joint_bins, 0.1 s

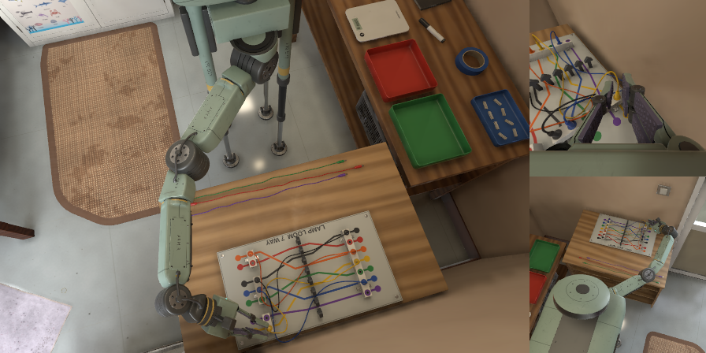R joints 51 84 -73 43 -51 72 -71, 949 -178 108, 50 71 -50, 82 -58 0, 14. Torso joints 590. Base. Camera 851 -136 1038, -31 8 -95, 26 96 0

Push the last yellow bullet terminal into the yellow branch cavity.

127 127 128 127 128 127 127 30 128 128 128 128
